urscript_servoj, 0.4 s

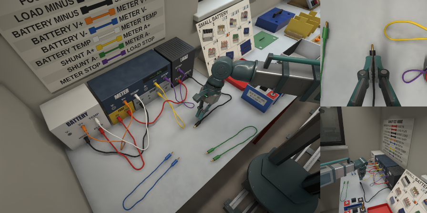R joints 60 87 56 56 20 -78 -68, 421 -486 69, 37 4 -93, 9 -100 0, 2. Torso joints 680. Base. Camera 789 -233 700, -33 -51 -80, -79 61 -6
servoj([1.0464, 1.5191, 0.056, 0.056, 0.3561, -1.3690, -1.1841])
rq_move(249)
set_torso([0.680])
set_base([0.000, 0.000, 0.0000])

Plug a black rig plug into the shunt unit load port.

servoj([1.0451, 1.5066, 0.057, 0.057, 0.3634, -1.3700, -1.2170])
rq_move(239)
set_base([0.000, 0.000, 0.0004])
